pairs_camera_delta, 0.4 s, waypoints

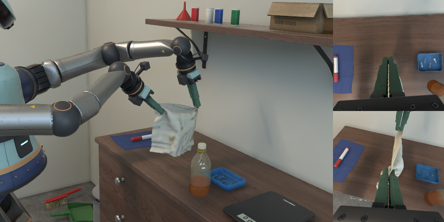R -24 -3 1316, 53 50 69, 69 22 -69, 2. L 111 -28 1406, 27 84 46, 60 23 -76, 2. Camera 581, 3 -96 -28

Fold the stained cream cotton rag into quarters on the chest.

R: position x=+1 y=-9 z=-7 rotation rx=-2.7 ry=+0.6 rz=+2.3 grip=-2 | L: position x=+3 y=+10 z=+10 rotation rx=+0.7 ry=+0.4 rz=-1.1 grip=-2
